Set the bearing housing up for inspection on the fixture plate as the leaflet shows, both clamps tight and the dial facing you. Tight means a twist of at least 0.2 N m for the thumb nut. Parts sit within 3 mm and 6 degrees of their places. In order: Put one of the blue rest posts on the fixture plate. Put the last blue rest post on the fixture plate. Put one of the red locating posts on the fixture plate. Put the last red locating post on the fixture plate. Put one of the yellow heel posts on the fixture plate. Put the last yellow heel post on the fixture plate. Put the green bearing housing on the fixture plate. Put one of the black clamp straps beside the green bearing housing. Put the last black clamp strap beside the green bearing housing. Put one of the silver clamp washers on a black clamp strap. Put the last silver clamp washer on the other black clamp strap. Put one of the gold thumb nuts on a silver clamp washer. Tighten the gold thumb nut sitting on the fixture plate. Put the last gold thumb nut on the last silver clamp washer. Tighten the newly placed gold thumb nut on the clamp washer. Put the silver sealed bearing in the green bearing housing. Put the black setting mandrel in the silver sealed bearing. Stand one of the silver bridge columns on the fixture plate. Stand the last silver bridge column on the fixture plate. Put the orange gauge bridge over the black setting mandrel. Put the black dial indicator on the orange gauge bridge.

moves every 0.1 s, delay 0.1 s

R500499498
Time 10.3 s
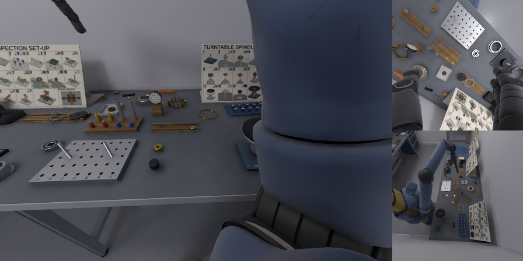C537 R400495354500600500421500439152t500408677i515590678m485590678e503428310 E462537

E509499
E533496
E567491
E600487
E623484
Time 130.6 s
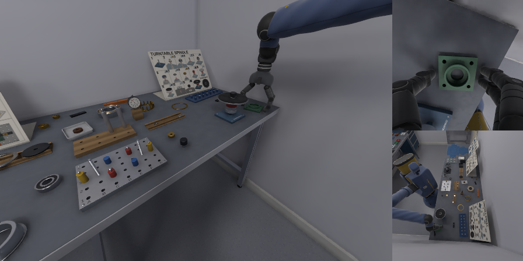C534 R581573418501600500581499441099t500439677i515560678m485560678e626469318 E497534

R500498499
hold
hold
hold
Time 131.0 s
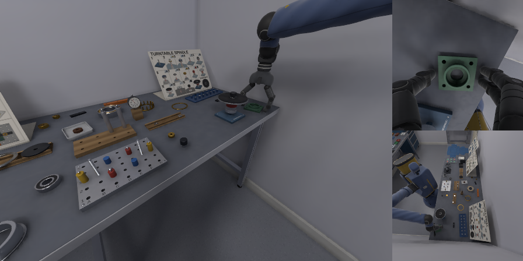C534 R582572418501600500581499441099t500439677i515560678m485560678e626469317 E497534

hold
Rt500502500i500498500m500498500
Rt500505500i500495500m500495500
hold
Ri500495500m500495500
Ri500495500m500495500
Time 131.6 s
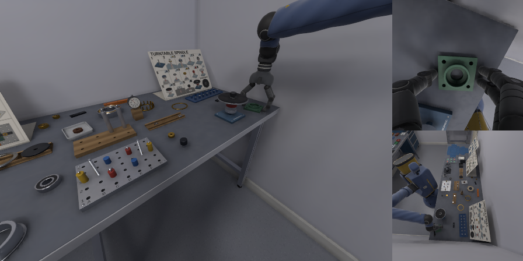C534 R582572418501600500581500441091t500443677i515556678m485556678e626469317 E497534

Rt500501500i500495500m500495500
Rt500502500i500495500m500495500
Rt500504500i500495500m500495500
Rt500504500i500495500m500495500
Rt500499500i500499500m500499500
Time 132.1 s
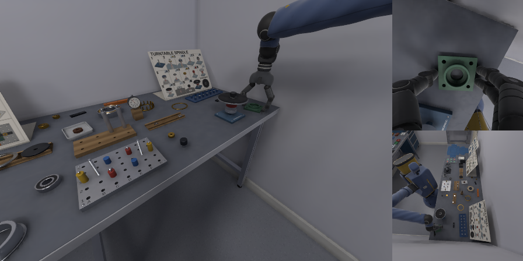C534 R582572418501600500581499441084t500444677i515551678m485551678e626469317 E497534

R499499499t500506500i500496500m500496500
Rt500514499i500490499m500490499
Rt500522497i500484498m500484498
Ri500484498
Rt500522497i500482498m500482498
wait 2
R499498499
R499497499
R499495499
R499494499
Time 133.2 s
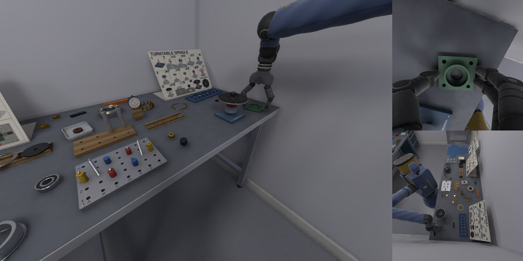C534 R582572418500600500581500441078t500448676i515548678m485548678e626469317 E497534

R499496499
R499498499t500514498i500486498m500486498
Rt500515497
Ri500485498m500485498
Rt500517496i500485497m500485497
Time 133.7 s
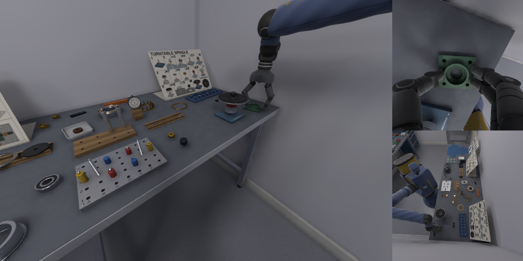C534 R582571418501600500581499441059t500459676i515540678m485540678e626468317 E497534

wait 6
Ri500484497m500484497
Rt500513498i500488498m500488498
Rt500503500i500497500m500497500
Rt500496501i500504500m500504500
Rt500495501i500505500m500505500
Rt500494501i500505500m500505500
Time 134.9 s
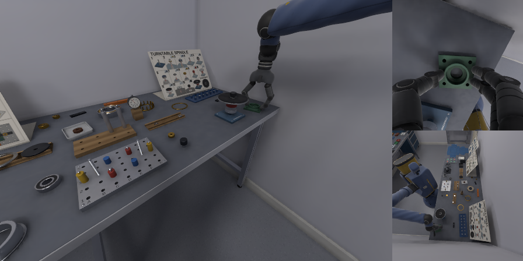C534 R582571418501600500581499441060t500458676i515541678m485541678e625468317 E497534

Rt500495500
Ri500501500m500501500
R499498500
R499495499
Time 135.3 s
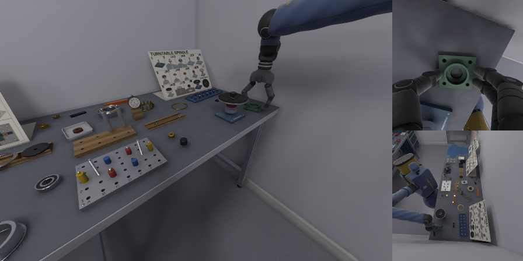C534 R582571418500600500581500441070t500452677i515545678m485545678e626468317 E497534

R499493499
R499494499t500502500
R499496499
hold
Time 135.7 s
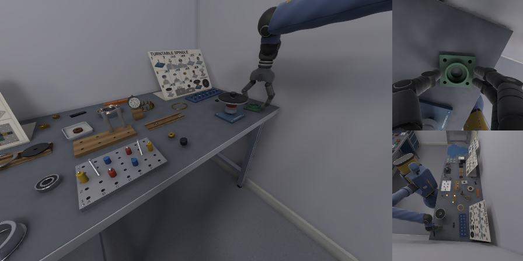C534 R581569418500600500581500441071t500452677i515545678m485545678e625468317 E497534

hold
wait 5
R498499500499500498500t500502500i500498500m500498500
R496499501498500497500t500505500i500495500m500495500
Rt500505500
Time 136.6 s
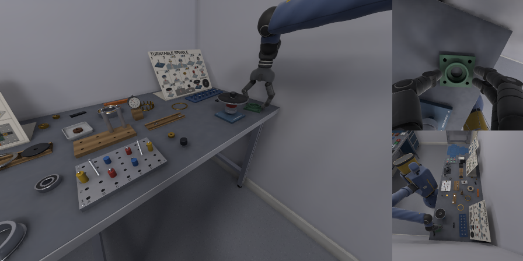C534 R582569418501600500581499441069t500453677i515545678m485545678e624467317 E497534

R498499499499500499500t500505500i500495500m500495500
Rt500505499
Rt500501500
hold
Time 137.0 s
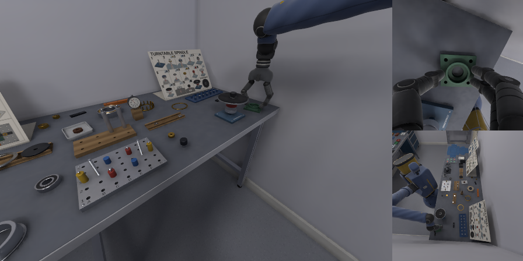C534 R581569418503600498581496441058t500460676i515540678m485540678e621466319 E497534

hold
hold
R499499500
hold
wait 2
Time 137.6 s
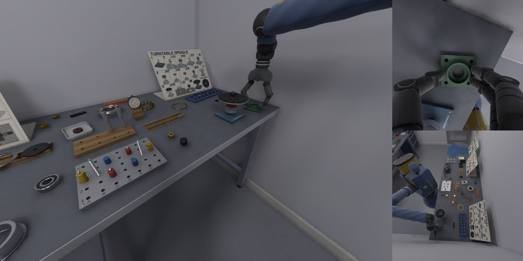C534 R581569419503600498581496441057t500459677i515539678m485539678e621467319 E497534

hold
R499500499
R499501499
hold
R500500499
R500500499
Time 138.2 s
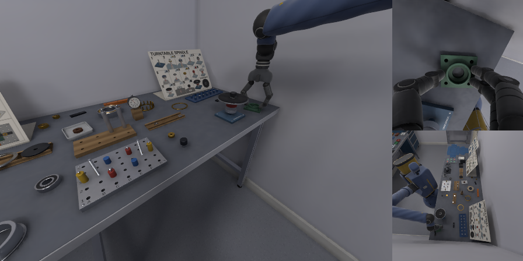C534 R581570419503600498581496441057t500459677i515539678m485539678e621467319 E497534

hold
R499500499
hold
R499498499
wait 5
Rt500502500i500498500m500498500
R500499499t500505500i500495500m500495500
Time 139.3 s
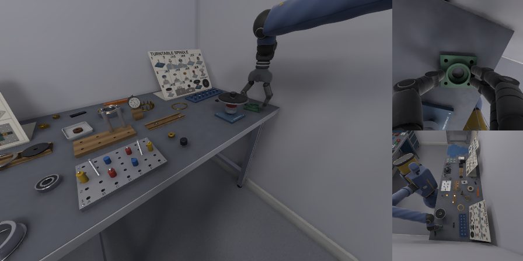C534 R581570419503600498581496441057t500459676i515539678m485539678e621467319 E497534

Ri500495500m500495500
Rt500505500i500495500m500495500
Rt500504499i500497499m500497499
Rt500510497i500493498m500493498
R499500499t500516496i500489497m500488497
Rt500517496
Ri500488498
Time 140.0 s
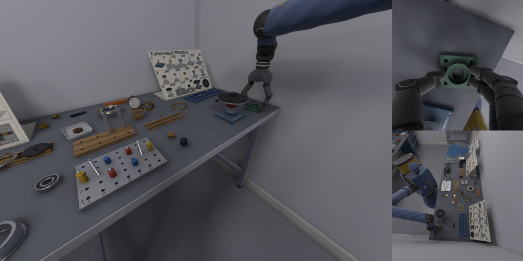C534 R581570419503600498581496441051t500462676i515535678m485536678e622467319 E497534

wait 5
R499499499
R499498500
R499496500
R499495499
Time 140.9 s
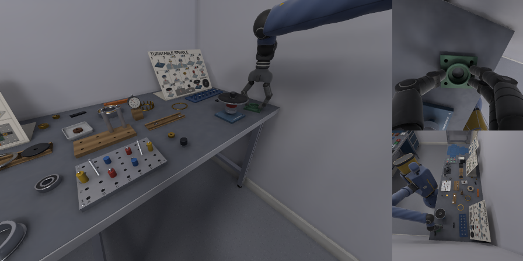C534 R581570419503600498581496441051t500463676i515535678m485536678e622467319 E497534

R499493499
R499491499
hold
hold
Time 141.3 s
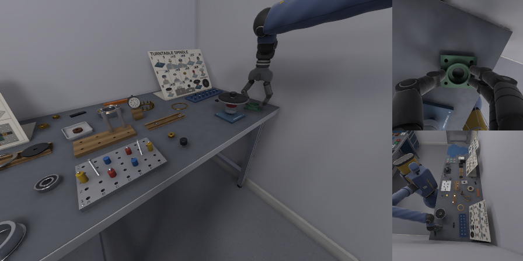C534 R581569419503600498581496442050t500463677i515535678m485536678e621467319 E497534

Rt500514497i500488498m500488498
hold
Rt500507498i500490497m500490498
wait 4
R499498499
hold
hold
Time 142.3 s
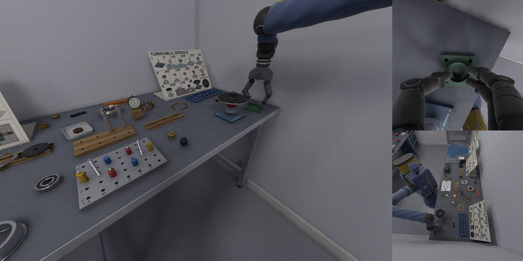C534 R581568419503600498581496441033t500474674i515529678m485530677e621466319 E497534

hold
R499498499
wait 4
Rt500505498i500493498m500493498
Rt500496501i500501500m500501500
Rt500486502i500510500m500510500
Rt500482503i500513501m500513501
Rt500483502
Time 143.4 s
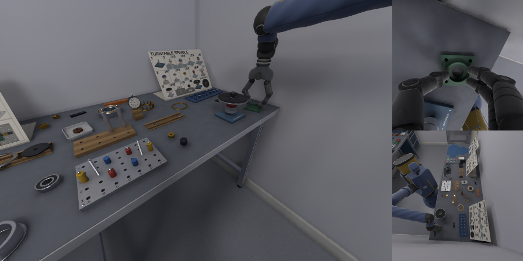C534 R581568419503600498581496442045t500466676i515534678m485534678e621466319 E497534

Rt500492500
Rt500498500m500502500
hold
Rt500501500
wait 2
R499500499500507500500
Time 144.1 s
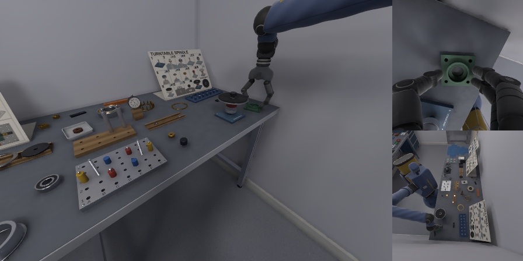C534 R581568419503600498581496441064t500456677i515542678m485542678e621466319 E497534

R499501499501514500500
R500501499501518500500
R500500499500518500500
R499499500500517500500
